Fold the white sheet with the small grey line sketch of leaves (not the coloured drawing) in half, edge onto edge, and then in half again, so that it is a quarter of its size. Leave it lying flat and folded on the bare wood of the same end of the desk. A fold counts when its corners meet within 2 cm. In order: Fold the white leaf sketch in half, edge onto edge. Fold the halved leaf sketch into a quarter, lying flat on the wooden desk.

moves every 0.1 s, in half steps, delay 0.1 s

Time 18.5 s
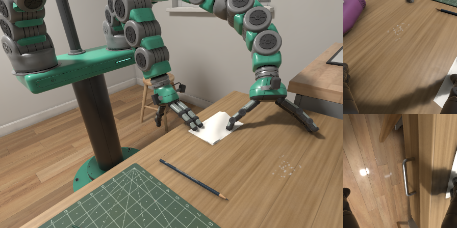C530 R499595388526592470560460431126t500398626i512602628m488602629e459477433 L561584361493577436402506519126t500602625i512398629m488398629e527500445

R567482506527490485500
R557494505531488483500
R540502502528490481500 L502500498
R522510502526494481500 L502488498
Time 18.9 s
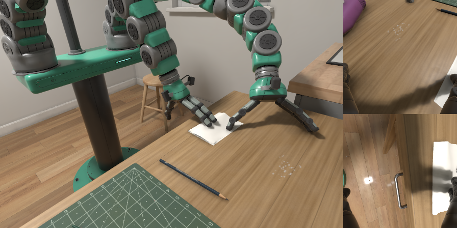C530 R510592390535593487561467428126t500398626i512602629m488601629e457473417 L561584361493577436402506519126t500602625i512398629m488398629e527500445

R508512503521496484500e463524423 L505478512497498494500
R500508502513498491500 L508476545500492496500
L511486571500488498500t500501499
L513500569500490500500t500502499
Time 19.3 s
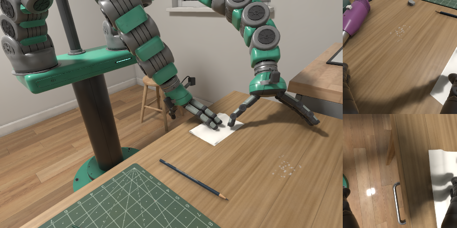C530 R513593390545589500560470426126t500398626i512602629m488603628e451476402 L562581365496576436402509516126t500600627i512398629m488398629e526494448

L511512551502492500500
L505526528
L503522508
Rm500499501 L502512500
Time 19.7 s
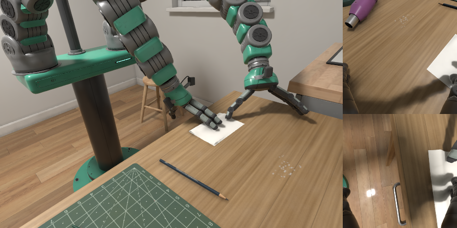C530 R513593391545589501560470426126t500398626i512602629m488603628e450477401 L563583376501576435401509510126t500602626i512398629m488398629e527491456

R500506500502500502500
L500506500500500498500
R500504500
Rm500497502 Lt500499501
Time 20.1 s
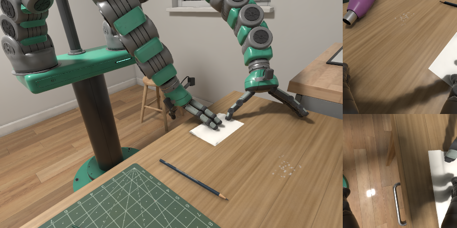C530 R513593391545589501560470426126t500398626i512602629m488604627e450477401 L564584376499577436401508510126t500603625i512398629m488398629e528492456

R498504500 L502504498t500498501
R494504503m500497503 L501504494500504496500
R489504507 L501502490500506496500
R485504511m500496503 L501504486500508498500
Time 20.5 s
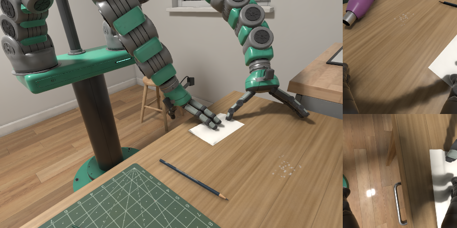C530 R513593391545589501560470426126t500398626i512602629m488604627e450477401 L564584375498577436401508512126t500602625i512398629m488398629e528492455

R483502516 L498504482500510498500
R484502520 L496502478498512496500
R482502524m500495504 L494502474498512496500
R480502526m500495504 L487502473500512496500
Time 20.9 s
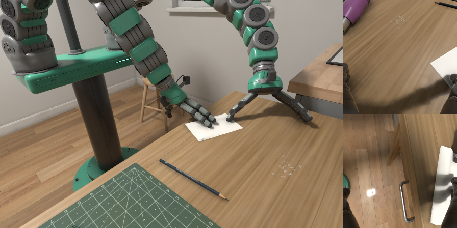C530 R509593394545589501560470426126t500398626i512602629m488604628e447476401 L563584372494577436402508519126t500602625i512398629m488398629e529495453

R480502526 L483504471500512496500
R482504524m500494504 L479504472498512496500
R484504524 L475504472498512498500
R484504526m500494504 L469504473498512498500
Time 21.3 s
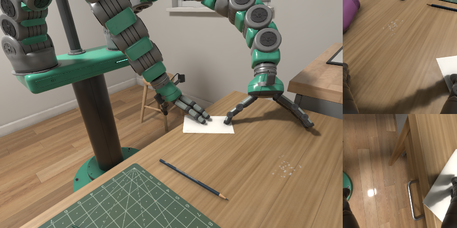C530 R506593399546589500560469426126t500398626i512602629m488603628e445475402 L559584366488577437404508528126t500602625i512398629m488398629e528498449

R484504526 L468504475498510498500
R486506523 L470502479498510496500
R488506519 L470502481498510496500
R490506517 L470502483498508496500t500500501
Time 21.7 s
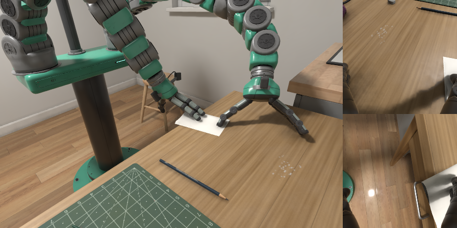C530 R503593404546589500560469426126t500398626i512602629m488602629e442474403 L553584362483577438407507535126t500602625i512398629m488398629e527500445

R493504515 L477502486498506496500
R497504510 L485502491
L494502497
hold
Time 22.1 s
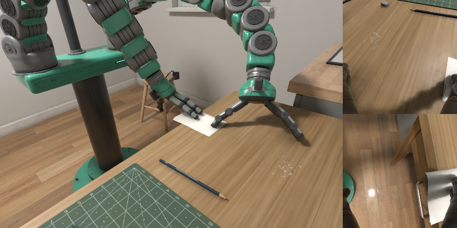C530 R502593405546589500560469426126t500398626i512602629m488602629e441474404 L549584360481577439408508539126t500603625i512398629m488398629e525500444

Lt500498501
L495498494498504498500
L493488487498516498500t500497502
L485480485498526496500t500498501
Rm500496503 L476482502500528498500t500499500
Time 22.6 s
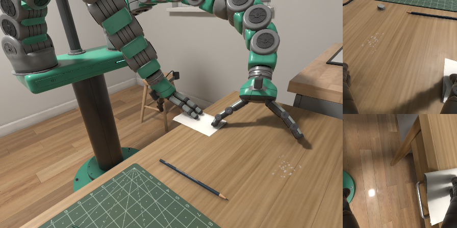C530 R502593406546589500560469426126t500398626i512602629m488602629e441474404 L548582358476577440411508546126t500601626i512398629m488398629e526501443

L467490517500530500500t500501499
L464502523498530500500
R500500502502500504500 L466516521500526502500
R498488500501500506500 L481524512500514502500
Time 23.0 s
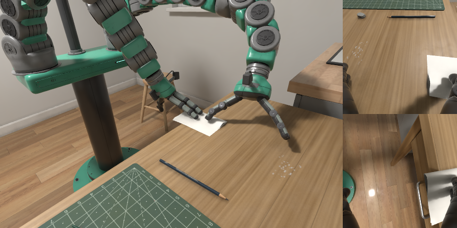C530 R502593406546589500560469426126t500398626i512602629m488603628e441474404 L541581362465576446423509563126t500601626i512398629m488398629e527501442

R496484502497500506500 L494524505
R491490511488504505500m500499501 L498512500500502500500
R484500518484506505500m500502498 Lt500501500
R478506522482506504500m500503498 L500508500
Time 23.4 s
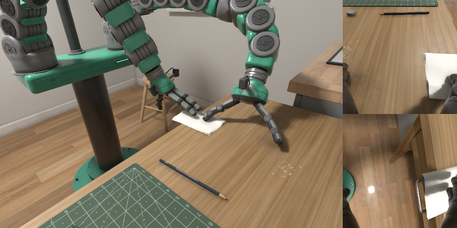C530 R500590407543590494560467427126t500398626i512602629m488599631e444470410 L539584363462577449426507566126t500601626i512398629m488398629e527505442

R474510525478506504500m500503498
R465516531471506507500
R457528532465504507500e531520597
R462540524462504506500e532544581
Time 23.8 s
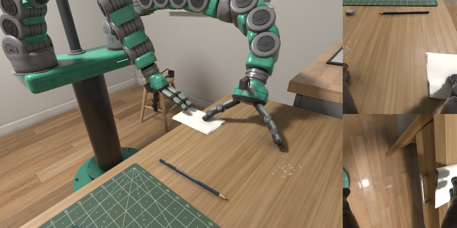C530 R494593412539589477558456431126t500398626i512602629m488602629e447470424 L539584363461577449426506567126t500603625i512398629m488398629e528505442

R475548512466502499500e534564557 L500504500t500499501
R486560505473502492500e529584525
R502560496479502488500e522592500
R518548482481500486500 Lt500498501
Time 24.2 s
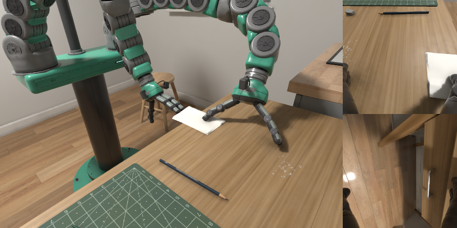C530 R489604414541581458556441441126t500398625i512602629m488602629e453482434 L539584363461577449426507566126t500603625i512398629m488398629e528505442

R529532471485500487500
R537512466
R533498467
R518480480
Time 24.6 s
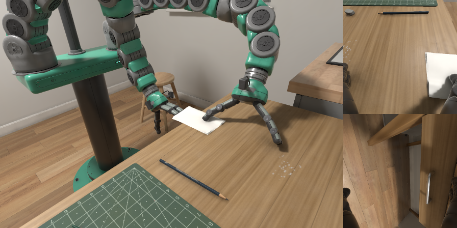C530 R496609408546575452552434446126t500398625i512602629m488602629e457494432 L539584363461577449426507567126t500602625i512398629m488398629e528505442

R507462491502500500500
R504444496504500504500
R505434493509500507500
R515430485509500509500
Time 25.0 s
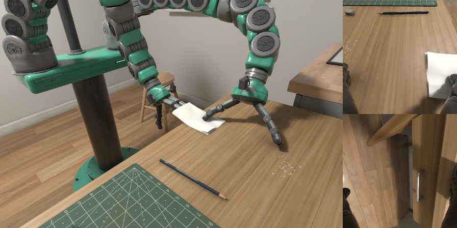C530 R497600406544577454553436445126t500398625i512602629m488602629e455487432 L539584363461577449426507567126t500602625i512398629m488398629e528505442

R522438476509500511500
R529448471509500509500
R529460469509500509500e509462515 Lt500499501
R527476471509500507500i500501499e511480509
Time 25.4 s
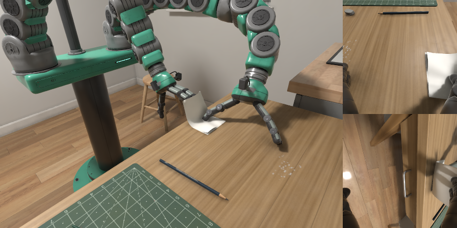C530 R501589401539582458557442441126t500398625i512601629m488602629e455472437 L539584363461577449426506567126t500602625i512398629m488398629e528505442

R526486475509498505500e513494511
R526492479e508496483
R526494481506500501500e501494444
R520502482506500503500e498500432
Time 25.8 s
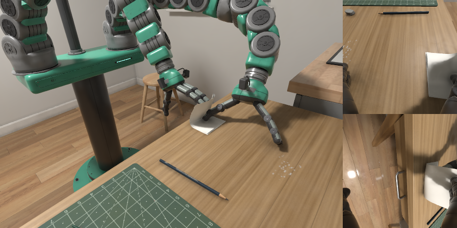C530 R507585396536586462559448438126t500398625i512601630m488602629e457469437 L539584363461577449426507566126t500602625i512398629m488398629e528505442

R513510485507498505500
R507510487
hold
hold
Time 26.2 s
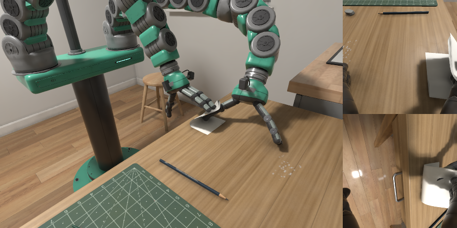C530 R509587393533588466561453436126t500398625i512601629m488602629e456470424 L539584363461577449426507567126t500602625i512398629m488398629e528505442

Ri500502498 Lt500498502
Ri500503498
hold
R500502500500500502500 L508498497
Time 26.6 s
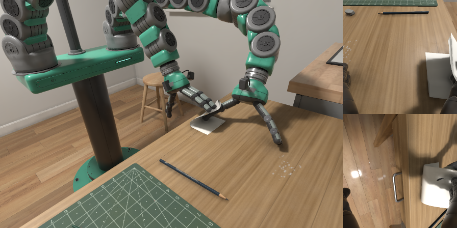C530 R509587393533588466561452437126t500398625i512603628m488602629e456470425 L539584363461577449426507567126t500603625i512398629m488398629e528505442

R500504500 L518490494
R502510500i500499501 L544482494496494496500
R502514498i500498501 L570480495498488498500
R502514498502500502500 L576484501500484498500t500501499e534540519
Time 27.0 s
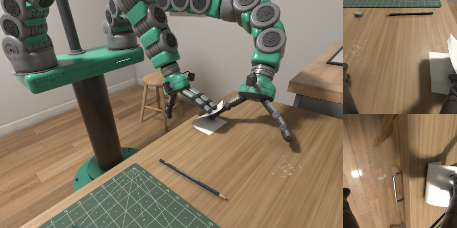C530 R510588393533588466561453437126t500398625i512604627m488602629e457471424 L546581362464577447424508565126t500601627i512398629m488398629e529507442

R502512498 L570486501498484498500e532534521
R502510500502500502500 L564490502498482500500e534542523
R500514498502500502500 L545490490498480500500e517520512
R500520500502500502500 L517490472498476500500e489472491
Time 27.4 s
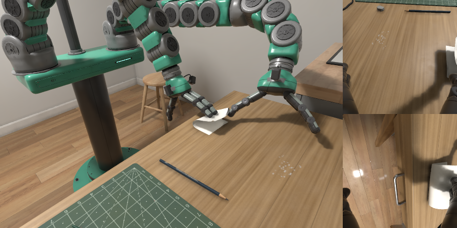C530 R510591393532589467562455436126t500398625i512601630m488602629e458473422 L561578362471577444417508555126t500602626i512398629m488398629e536517446

R500524500502500502500 L490492461498474500500e464436475
R500522500502500504500 L473496466500476500500e449424473
R498520500 L462498476500478498500e441428473
R498516500502500502500 L464502483500484498500e450450481
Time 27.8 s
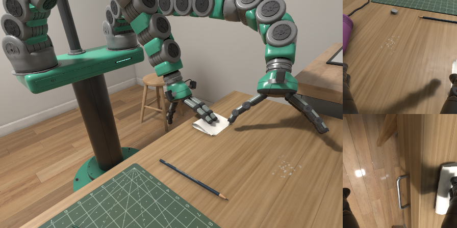C530 R510596393530590469563457435126t500398625i512601630m488602629e459477420 L558578355480576439409508540126t500602626i512398629m488398629e531509443

L479502492e473478490
hold
L498498500
hold
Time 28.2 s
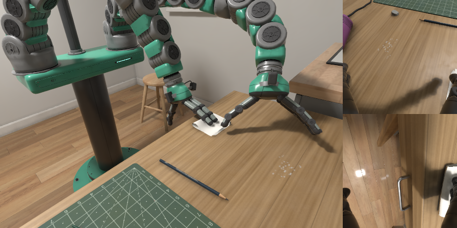C530 R510597393530590469563457435126t500398625i512602628m488603628e459478420 L554578354484576437407509535126t500602626i512398629m488398629e525503440

Rm500499501 L512500517
L533502547500496500500
L543506572500494500500
Rm500498501 L536514581502492502500
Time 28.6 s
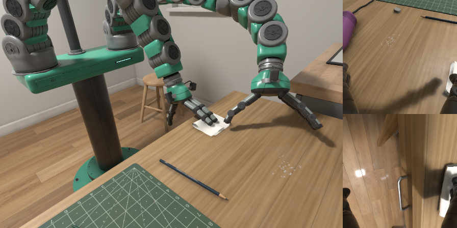C530 R510597392530590469563457435126t500398625i512602628m488603628e459478420 L559578360485576437406509533126t500602626i512398629m488398629e527501443

L518518565502492500500
L500520538502494500500
L487518513
L486516497
